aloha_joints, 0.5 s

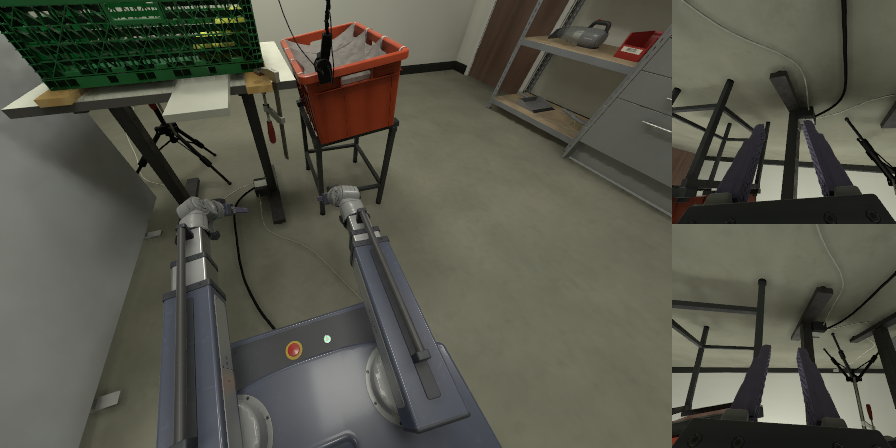R joints 4 19 39 15 -43 -14, 684 -175 364, 75 12 -65, -9 99 8, 32. L joints 7 59 73 27 -55 -27, 725 164 345, 62 -29 -73, 25 95 -17, 48. Torso joints 30. Camera 34 -23 978, 62 -19 -76, -29 -96 0
[0.120, 0.059, 0.073, 0.464, -0.957, -0.466, 0.60, 0.073, 0.019, 0.039, 0.262, -0.745, -0.238, 0.40, 0.030]

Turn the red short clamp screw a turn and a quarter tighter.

[0.120, 0.101, 0.114, 0.897, -0.962, -0.899, 0.60, 0.075, 0.031, 0.051, 0.695, -0.506, -0.656, 0.40, 0.031]
